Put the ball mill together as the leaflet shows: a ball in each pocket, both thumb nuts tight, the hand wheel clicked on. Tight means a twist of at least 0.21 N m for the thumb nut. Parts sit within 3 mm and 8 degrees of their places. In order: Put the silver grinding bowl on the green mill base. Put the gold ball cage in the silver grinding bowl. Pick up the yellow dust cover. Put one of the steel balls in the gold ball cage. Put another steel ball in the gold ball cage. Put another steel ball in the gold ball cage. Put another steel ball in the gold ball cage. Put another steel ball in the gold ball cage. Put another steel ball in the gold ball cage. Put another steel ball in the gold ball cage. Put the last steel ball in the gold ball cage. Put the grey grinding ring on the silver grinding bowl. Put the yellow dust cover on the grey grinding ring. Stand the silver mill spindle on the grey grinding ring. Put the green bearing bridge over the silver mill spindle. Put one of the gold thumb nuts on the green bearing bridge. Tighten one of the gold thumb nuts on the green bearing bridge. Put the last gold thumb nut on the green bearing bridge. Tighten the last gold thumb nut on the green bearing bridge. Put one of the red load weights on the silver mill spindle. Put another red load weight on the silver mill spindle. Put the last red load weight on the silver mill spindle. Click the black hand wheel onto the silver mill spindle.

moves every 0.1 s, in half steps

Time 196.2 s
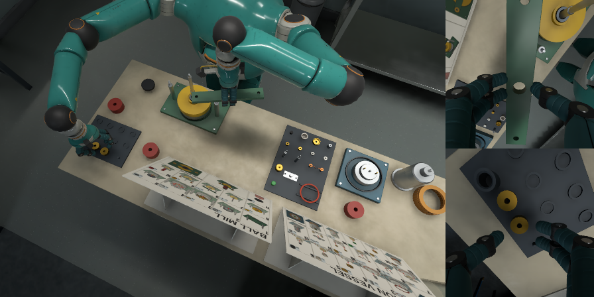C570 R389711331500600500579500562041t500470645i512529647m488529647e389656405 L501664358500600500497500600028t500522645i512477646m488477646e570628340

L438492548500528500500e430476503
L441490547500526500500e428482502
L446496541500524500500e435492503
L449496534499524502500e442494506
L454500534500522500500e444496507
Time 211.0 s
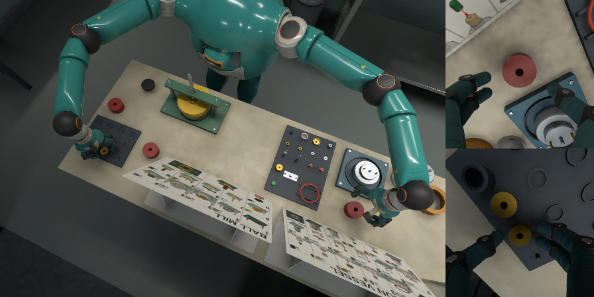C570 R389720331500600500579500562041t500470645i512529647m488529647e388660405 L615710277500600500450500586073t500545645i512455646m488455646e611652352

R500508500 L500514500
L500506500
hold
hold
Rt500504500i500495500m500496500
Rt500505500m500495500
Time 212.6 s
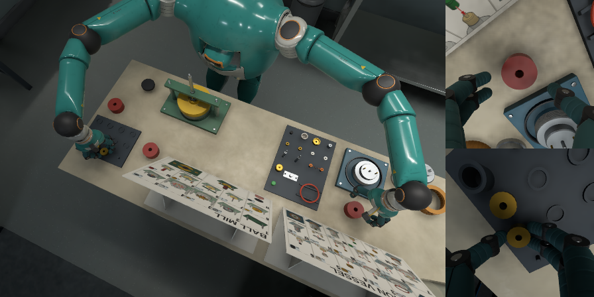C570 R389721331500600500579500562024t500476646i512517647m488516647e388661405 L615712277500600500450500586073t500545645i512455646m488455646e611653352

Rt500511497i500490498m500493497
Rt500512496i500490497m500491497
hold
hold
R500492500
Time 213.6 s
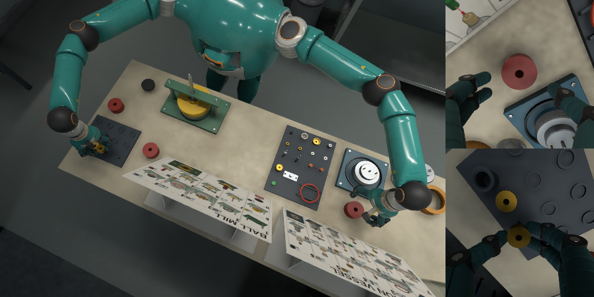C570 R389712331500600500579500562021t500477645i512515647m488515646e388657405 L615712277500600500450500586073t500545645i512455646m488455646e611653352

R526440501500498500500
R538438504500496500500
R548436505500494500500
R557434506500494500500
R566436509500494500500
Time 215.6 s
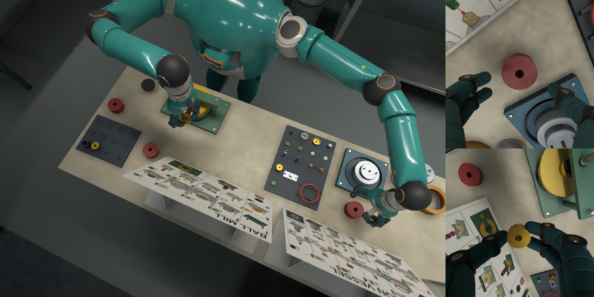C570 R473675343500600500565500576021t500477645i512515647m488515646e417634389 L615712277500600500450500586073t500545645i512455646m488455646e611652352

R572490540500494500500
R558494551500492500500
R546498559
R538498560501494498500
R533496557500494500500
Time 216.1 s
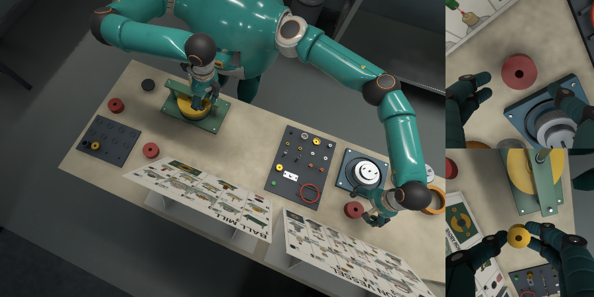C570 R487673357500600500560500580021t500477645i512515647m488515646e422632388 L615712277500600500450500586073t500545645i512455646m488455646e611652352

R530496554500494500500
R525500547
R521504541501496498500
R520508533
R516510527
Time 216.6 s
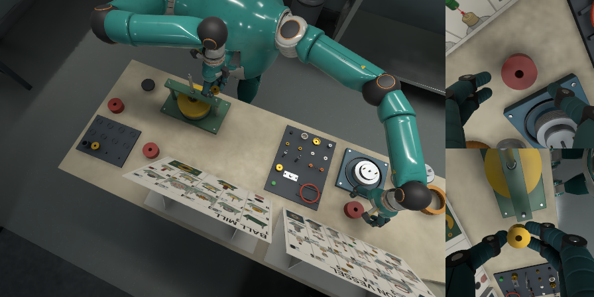C570 R494674369500600500558500582021t500477645i512515647m488515646e423630389 L615712277500600500450500586073t500545645i512455646m488455646e611652352

R510514516502498501500
R506518507
R502518501
R498512499
hold
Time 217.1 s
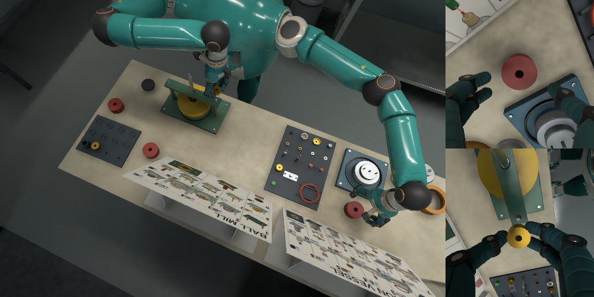C570 R495678370500600501557500582021t500477645i512515647m488515646e424631388 L615712277500600500450500586073t500545645i512455646m488455646e611652352

hold
hold
R500504500
R498508499i500489495
R497514501
R497518501
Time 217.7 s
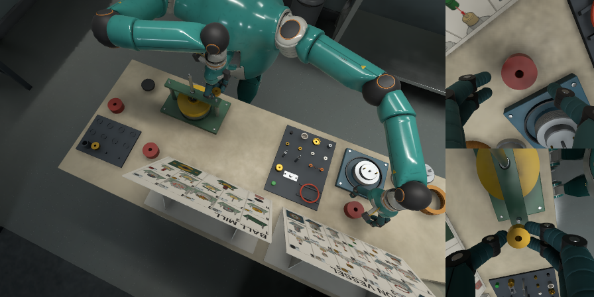C570 R494681370500600501557500582021t500477645i512514646m488515646e423632388 L615712277500600500450500586073t500545645i512455646m488455646e611652352

R497522501
R497524501
R499524502
R500522500
R502516501
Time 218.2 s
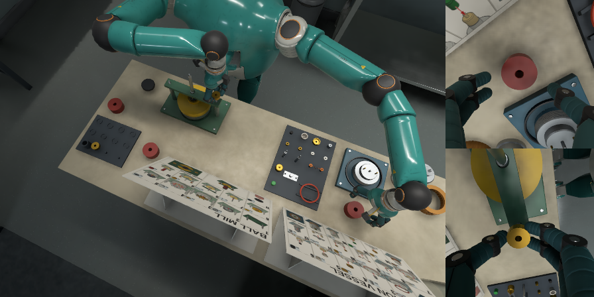C570 R494686370500600501557500582021t500477645i512514646m488515646e422636387 L615712277500600500450500586073t500545645i512455646m488455646e611652352

R502512501
hold
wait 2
R500500500
R500504500
R500506500
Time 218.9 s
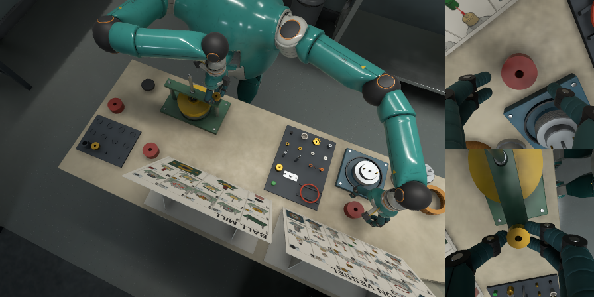C570 R494688370500600501557500582020t500477645i512514646m488515646e422637386 L615712277500600500450500586073t500545645i512455646m488455646e611652352

R498506499
R498504499
R500504500
R500504500
R500504500
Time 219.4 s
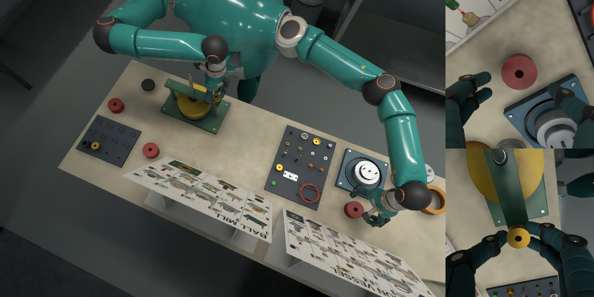C570 R494690370500600501557499582020t500477645i512514646m488515646e422637386 L615712277500600500450500586073t500545645i512455646m488455646e611652352

R500504500
R500506500
R500506500
R500506500
R498504499
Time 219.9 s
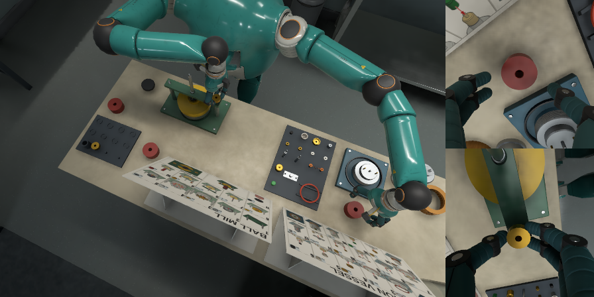C570 R494691370500600501557500582021t500477645i512514646m488515646e422638386 L615712277500600500450500586073t500545645i512455646m488455646e611652352

R500500500
hold
hold
hold
hold
hold
R498500499i500491497
Rt500510497i500492498m500493498
Rt500509497i500493498
Rt500508498m500494498
Rt500507498i500493498
Ri500494498m500494498
hold
Rt500507498m500495498
hold
R501500498t500506498
hold
hold
hold
hold
R500500500
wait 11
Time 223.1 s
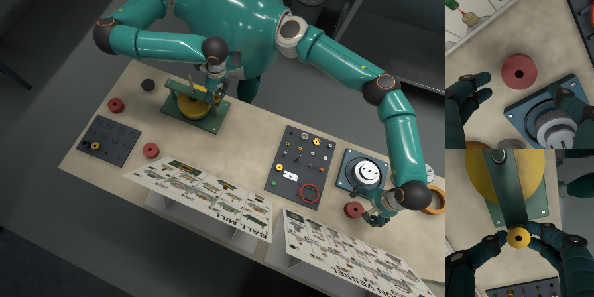C570 R494691370500600501557500582022t500477645i512515647m488516646e422638386 L615712277500600500450500586073t500545645i512455646m488455646e611652352

R500500500498506499500
R500500500498518499500
R500500500500526500500
R500500500500530500500
R500500500500532500500
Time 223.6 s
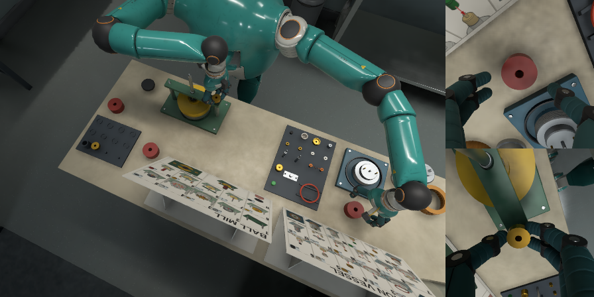C570 R494691370500600500570500571021t500477645i512515646m488516646e421637387 L615712277500600500450500586073t500545645i512455646m488455646e611652352

R500500500500532500500
R500500500500532500500
R500500500500530500500
R500500500500530500500
R498500499500532500500
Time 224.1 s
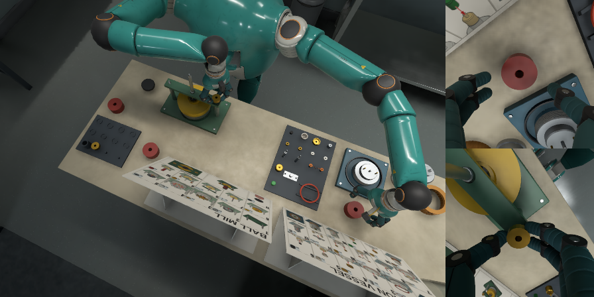C570 R494691370500600500589500546021t500477645i512515646m488516646e421635387 L615712277500600500450500586073t500545645i512455646m488455646e611652352

R498500499500532500500
R500500500500530500500
R500500500500530500500
R498500499500532500500
R498500499500532500500
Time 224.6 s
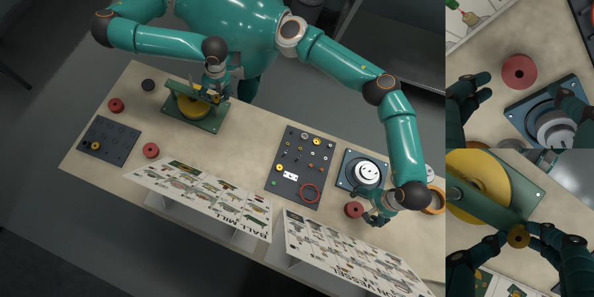C570 R494691370500600500598500518021t500477645i512515646m488516646e421633388 L615712277500600500450500586073t500545645i512455646m488455646e611652352

R500500500500530500500
R500500500500530500500
R500500500502530501500
R500500500502526501500
R500500500500514500500
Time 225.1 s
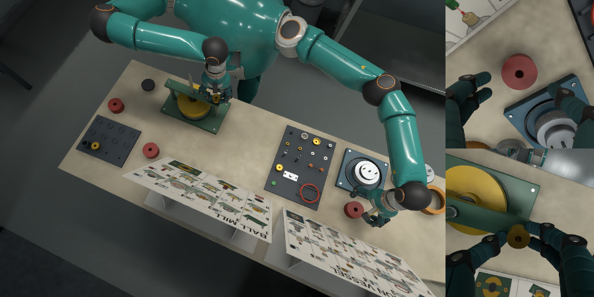C570 R495691370500600500600500492021t500477645i512514646m488516646e422630389 L615712277500600500450500586073t500545645i512455646m488455646e611652352

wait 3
Rt500504499i500497499m500497499
Rt500501500i500499500m500499500
Rt500499500i500501500m500501500
Rt500497500i500503500m500503500
Rt500496500i500504500m500504500
hold
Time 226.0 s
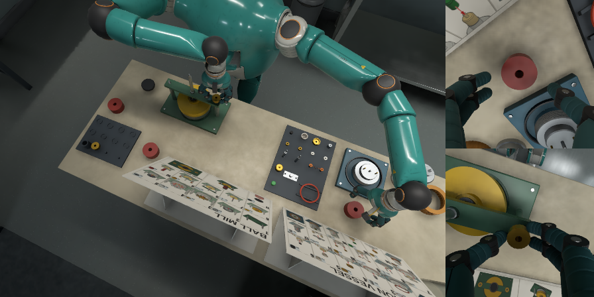C570 R495691370500600500600500492027t500474645i512517647m488519647e422628390 L615712277500600500450500586073t500545645i512455646m488455646e611652352

Rt500499500i500506500m500505500
Rt500502500i500505500
hold
Ri500502500
hold
Ri500501500
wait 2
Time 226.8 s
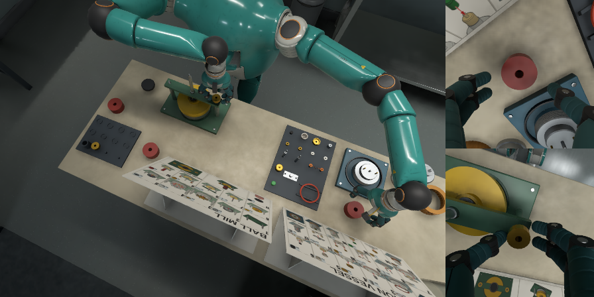C570 R495691370500600500600500492032t500475645i512524647m488524647e422628390 L615712277500600500450500586073t500545645i512455646m488455646e611652352

hold
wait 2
R500500500500490500500
R500500500500468500500
R500500500500448500500
R498500499500438500500
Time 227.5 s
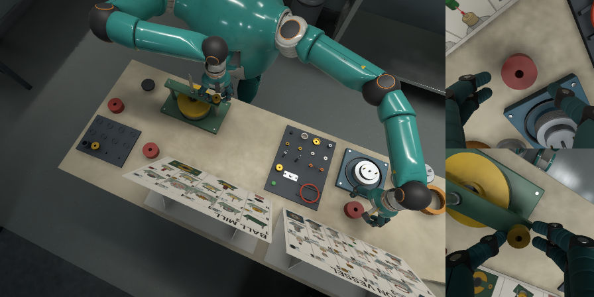C570 R494691370500600500598500519032t500475645i512524647m488524647e422629389 L615712277500600500450500586073t500545645i512455646m488455646e611652352

R500500500500436500500
R500500500500438500500
R501500498500438500500
R498500499500438500500
R498500499500438500500
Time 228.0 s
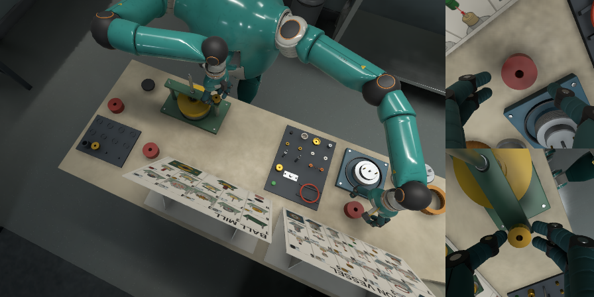C570 R494691370500600500571500570032t500475645i512524647m488524647e422634388 L615712277500600500450500586073t500545645i512455646m488455646e611652352

R500500500500438500500
R500502500500438500500
R502500501500438500500
R500500500500438500500
R500500500500438500500
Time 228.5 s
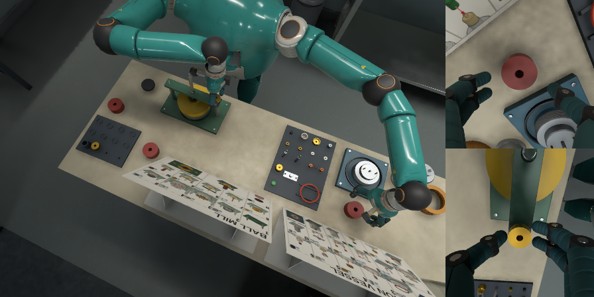C570 R494691370500600500520500598032t500475645i512524647m488524647e421638386 L615712277500600500450500586073t500545645i512455646m488455646e611652352

R500500500500440500500
R500500500500438500500
R500500500500438500500
R500500500500438500500
R500502500500438500500
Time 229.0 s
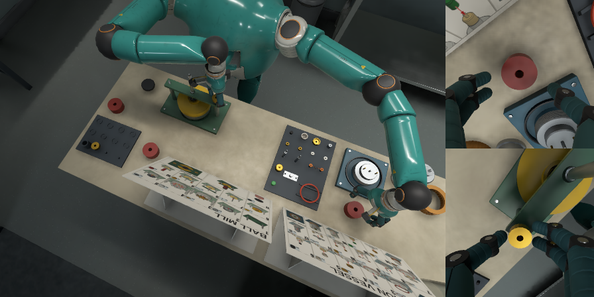C570 R493691370500600500469500595032t500475645i512524647m488524647e422642385 L615712277500600500450500586073t500545645i512455646m488455646e611652352

R502500501500438500500
R500500500500438500500
R500500500500438500500
R500500500500438500500
R499500502500438500500
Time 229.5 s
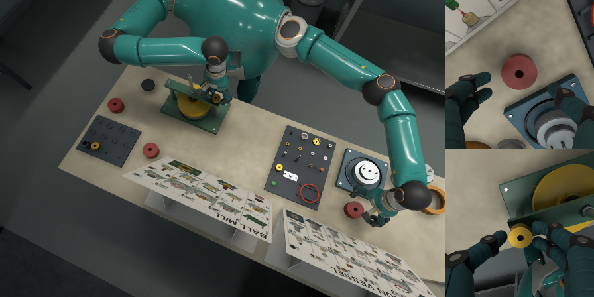C570 R493691369500600500422500562032t500475645i512524647m488524647e422646384 L615712277500600500450500586073t500545645i512455646m488455646e611652352

R499500502502438501500
R500500500500438500500
R501500498500438500500
R500500500500448500500
R500500500500472500500
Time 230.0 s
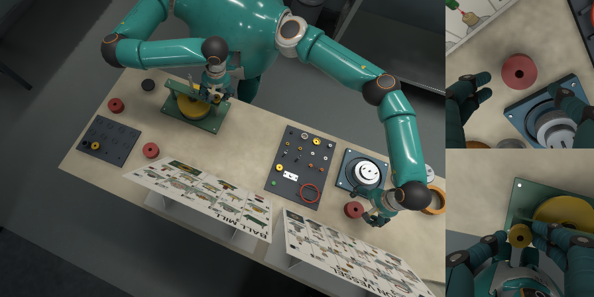C570 R493691369499600501400499509032t500475645i512524647m488524647e423649383 L615712277500600500450500586073t500545645i512455646m488455646e611652352

hold
hold
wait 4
Rt500505500i500495500m500495500
hold
Rt500505500i500495500m500495500
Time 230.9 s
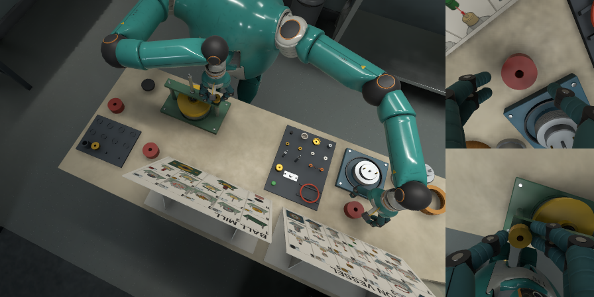C570 R493691369499600500400499509026t500478645i512521647m488521647e423649383 L615712277500600500450500586073t500545645i512455646m488455646e611652352

Rt500499500i500495500m500495500
R500500500t500499500i500495500m500495500
Ri500498500m500500499
Rt500505499i500498499m500498499
Rt500509498i500496498m500495498
Rt500507498m500495499
Ri500497499m500496499
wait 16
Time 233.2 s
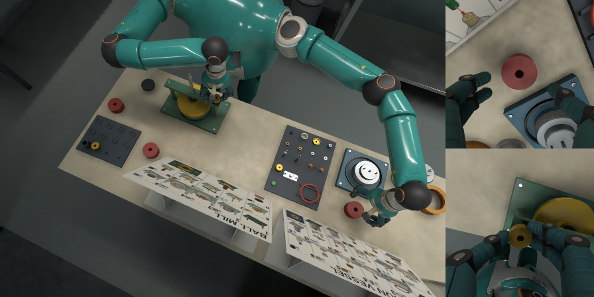C570 R493691369499600500400499509022t500479645i512518647m488519647e423649383 L615712277500600500450500586073t500545645i512455646m488455646e611652352

R500500500500512500500
R500500500500542500500
R500500500500568500500
R500500500500580500500
R500500500500580500500
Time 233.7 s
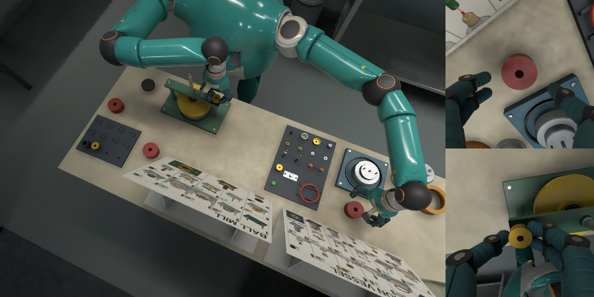C570 R493691369500600501417499556022t500479645i512518647m488519647e422647383 L615712277500600500450500586073t500545645i512455646m488455646e611652352

R500500500500580500500
R500500500500580500500
R500500500500580500500
R500500500500580500500
R499500502500580500500
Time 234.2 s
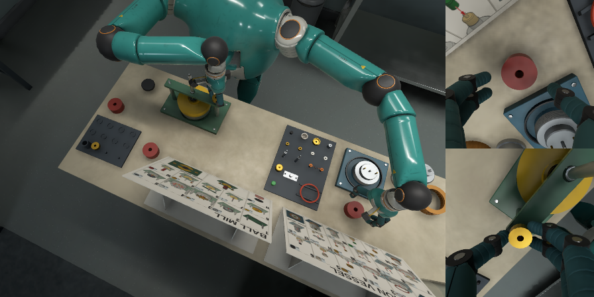C570 R493691370500600501470499595022t500479645i512518647m488519647e422643385 L615712277500600500450500586073t500545645i512455646m488455646e611652352

R501500503499580502500
R502500501499580502500
R500500500500580500500
R500500500500582500500
R499500502500582500500
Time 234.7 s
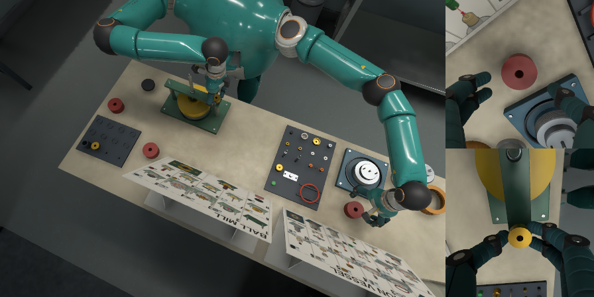C570 R494691370500600501550500587022t500479645i512517647m488518647e422638386 L615712277500600500450500586073t500545645i512455646m488455646e611652352

R500500500500580500500
R500500500500578500500
R499500502500580500500
R500500500500580500500
R500500500500580500500
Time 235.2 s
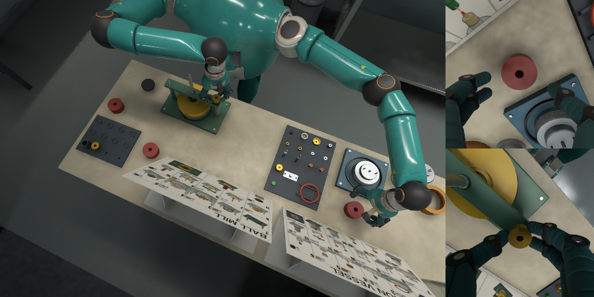C570 R494691370500600501595500531021t500479645i512517647m488518647e421633388 L615712277500600500450500586073t500545645i512455646m488455646e611652352

R502500501500580500500
R499500502500566500500
R500500500500534500500
R500500500500510500500i500497499
Rm500496499
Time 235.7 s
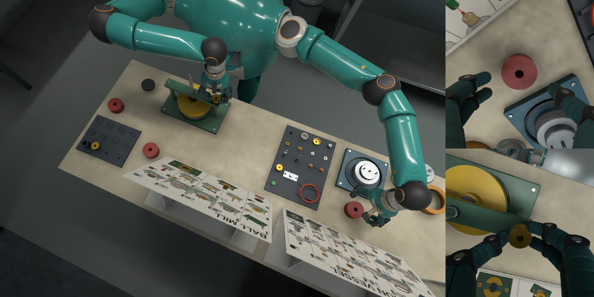C570 R494691370500600500600500493021t500479645i512517647m488518647e422630389 L615712277500600500450500586073t500545645i512455646m488455646e611652352

hold
Rt500503499i500498499m500498499
Rt500501500i500499500m500499500
Rt500499500i500501500m500501500
Rt500497500i500503500m500503500
Rt500496500i500504500m500504500
Ri500504500m500504500
Rt500499500i500504500m500503500
Ri500503500
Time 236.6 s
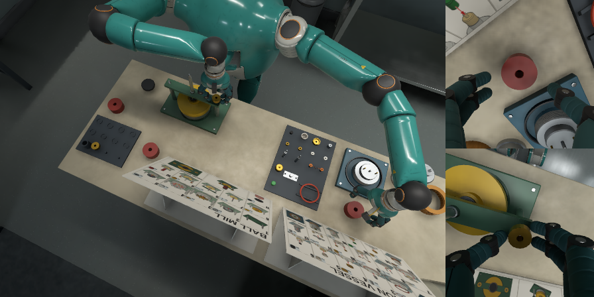C570 R494691370500600500600500493031t500475646i512522647m488523647e422630389 L615712277500600500450500586073t500545645i512455646m488455646e611652352

hold
hold
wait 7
R500500500500490500500
R500500500500468500500
R500500500500448500500
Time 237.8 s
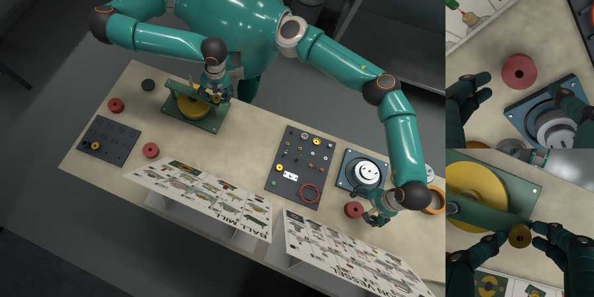C570 R494691370500600500600500504032t500475646i512524647m488524647e421631389 L615712277500600500450500586073t500545645i512455646m488455646e611652352

R500500500500438500500
R500500500500436500500
R500500500500438500500
R503500499500438500500
R500500500500438500500
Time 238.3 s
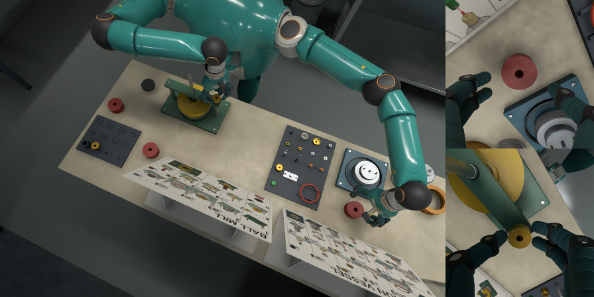C570 R494691370500600501581500558032t500475646i512524647m488524647e421635387 L615712277500600500450500586073t500545645i512455646m488455646e611652352

R500500500500438500500
R500500500500440500500
R500502500500438500500
R500500500500438500500
R500500500500438500500
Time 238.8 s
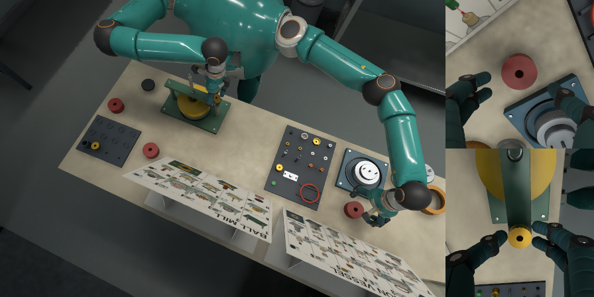C570 R494691370500600501542500591032t500475646i512524647m488524647e421639386 L615712277500600500450500586073t500545645i512455646m488455646e611652352

R500500500500438500500
R502500501500438500500
R502500501500438500500
R500500500500438500500
R500500500500438500500
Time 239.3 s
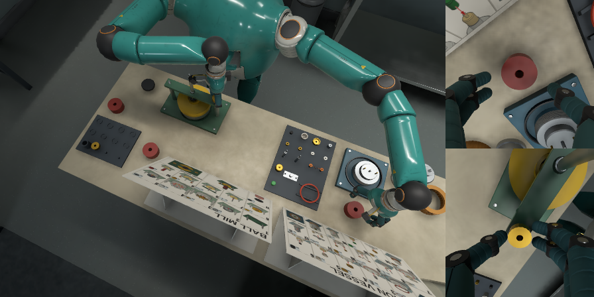C570 R493691370500600500479499598032t500475646i512524647m488524647e422643384 L615712277500600500450500586073t500545645i512455646m488455646e611652352

R500500500500438500500
R500500500500438500500
R499500497500438500500
R500500500500438500500
R500500500502438501500
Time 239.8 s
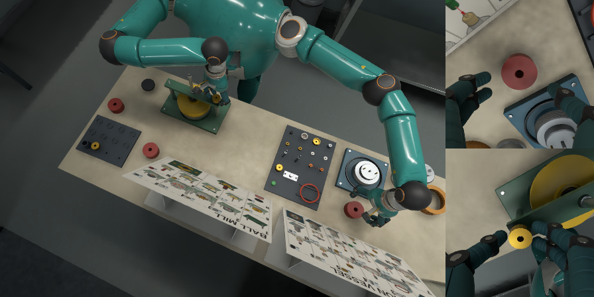C570 R493691369499600500429499570032t500475646i512524647m488524647e422647384 L615712277500600500450500586073t500545645i512455646m488455646e611652352

R500500500500438500500
R500502500500438500500
R499502502500438500500
R500500500500438500500
R500500500500448500500
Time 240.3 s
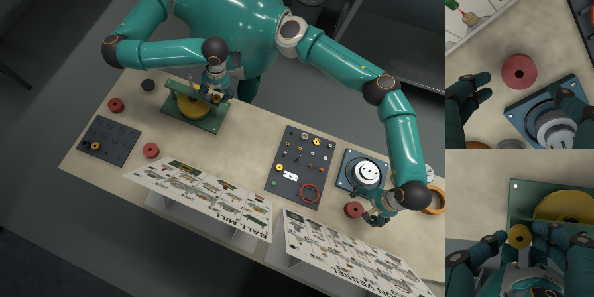C570 R493691369499600500402499520032t500475646i512524647m488524647e423650383 L615712277500600500450500586073t500545645i512455646m488455646e611652352

R500500500500472500500
hold
hold
R502500501500500500500
hold
R500500500
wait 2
Rt500503500i500497500m500497500
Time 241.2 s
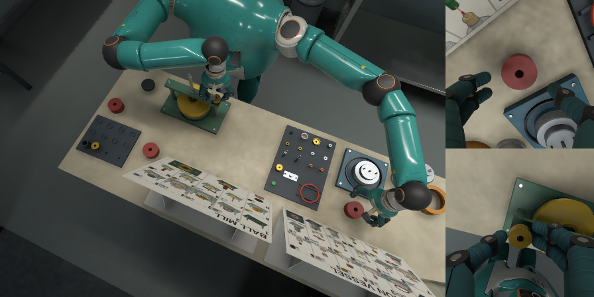C570 R493691369499600500400499507032t500475646i512524647m488524647e423650383 L615712277500600500450500586073t500545645i512455646m488455646e611652352

Rt500505500i500495500m500495500
Rt500505500i500495500m500495500
Rt500505500i500495500m500495500
Rt500500499i500495500m500495500
Ri500495500m500499500
Rt500504499i500498499m500497499
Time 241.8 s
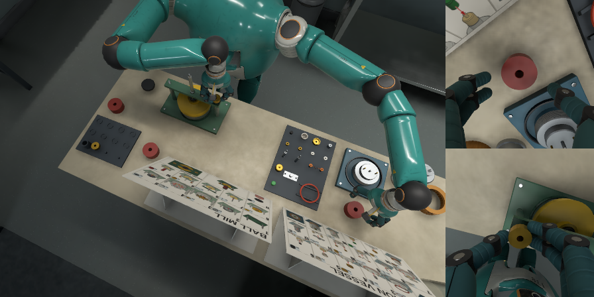C570 R493691369499600500400499507023t500478645i512517647m488519647e423650383 L615712277500600500450500586073t500545645i512455646m488455646e611652352

Rt500508498i500496498m500495498
hold
hold
Rt500507498
hold
hold
hold
Rt500507498
hold
Rm500495498
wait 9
R500500500500512500500
R500500500500540500500
R500500500500564500500
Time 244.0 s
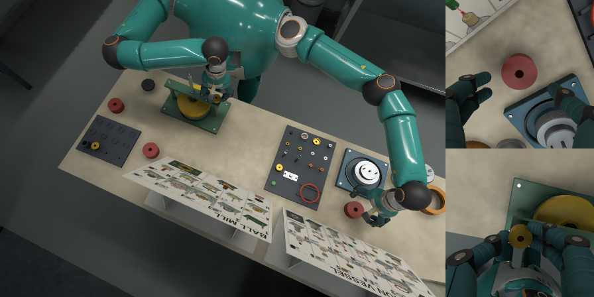C570 R493691369499600500401499514021t500480645i512517646m488518647e423650383 L615712277500600500450500586073t500545645i512455646m488455646e611652352

R500500500500572500500
R500500500500574500500
R500500500500576500500
R500500500500576500500
R500500500500574500500
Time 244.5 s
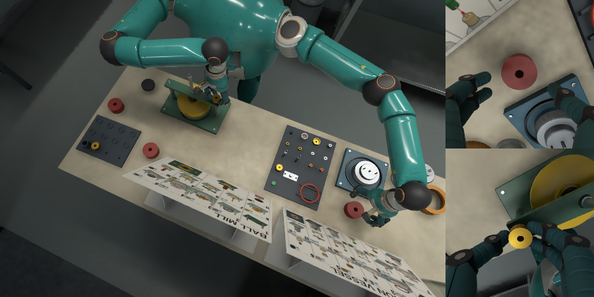C570 R493691369499600501437499578021t500480645i512517646m488518646e422646383 L615712277500600500450500586073t500545645i512455646m488455646e611652352

R500500500500574500500
R500500500500574500500
R500500500500576500500
R500500500500576500500
R499500502500574500500
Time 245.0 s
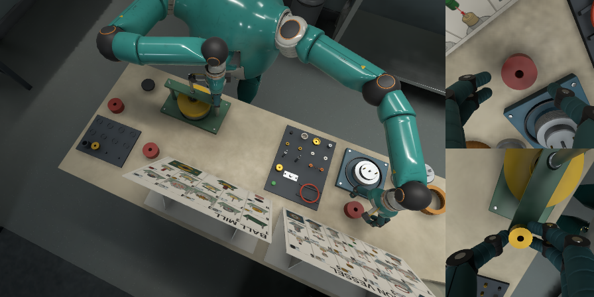C570 R493691370500600501502499600021t500480645i512517646m488518646e422643385 L615712277500600500450500586073t500545645i512455646m488455646e611652352

R500500500500574500500
R500500500500574500500
R500500500500564500500
R500500500500536500500
hold
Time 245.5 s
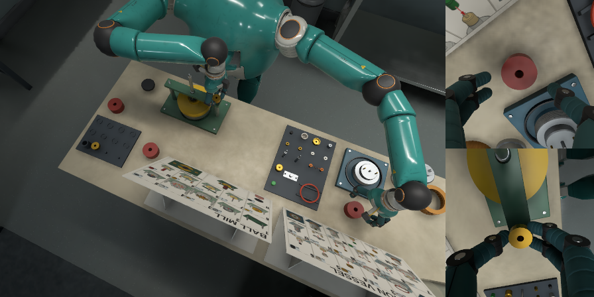C570 R494691370500600500556500583021t500480645i512517646m488518646e421639386 L615712277500600500450500586073t500545645i512455646m488455646e611652352

hold
Rm500496499
Rt500503499i500498499m500498499
Rt500499500i500501500m500501500
Rt500498500i500502500m500502500
Rt500497500i500503500m500503500
Rt500496500i500504500m500504500
hold
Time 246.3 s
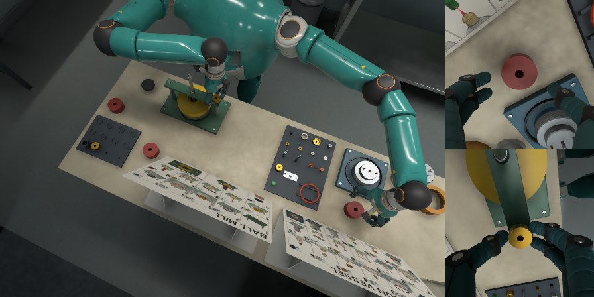C570 R494691370500600501556499583027t500477646i512521646m488521646e421639386 L615712277500600500450500586073t500545645i512455646m488455646e611652352

Ri500503500
hold
Rm500501500
Ri500501500
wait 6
R499498502
hold
hold
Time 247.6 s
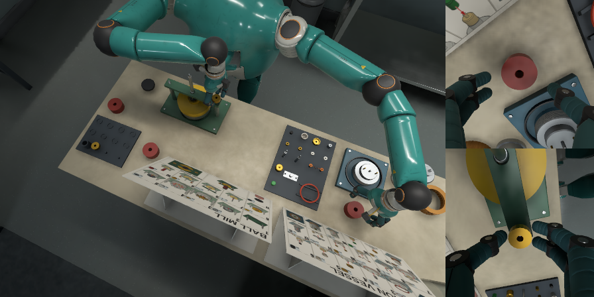C570 R494691370500600501556499583032t500475646i512524647m488524647e421639386 L615712277500600500450500586073t500545645i512455646m488455646e611652352

hold
Rt500505500i500495500m500495500
hold
Rt500505500i500495500m500495500
Ri500495500m500495500
Rt500500499i500495500m500495500
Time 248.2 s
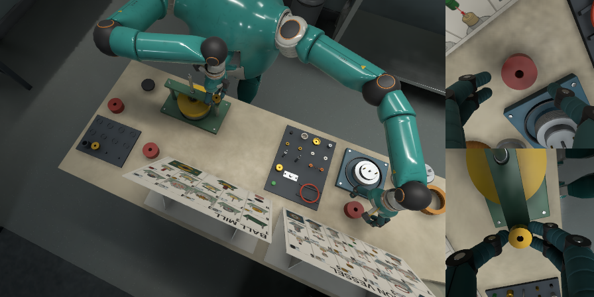C570 R494691370500600501556499583023t500478646i512518647m488519647e421639386 L615712277500600500450500586073t500545645i512455646m488455646e611652352

Ri500495500m500500499
Rt500503499i500499499m500498499
Rt500508498i500497498m500496498
Rt500507499m500496499
Ri500497499
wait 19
R500500500500506500500
R500500500500518500500
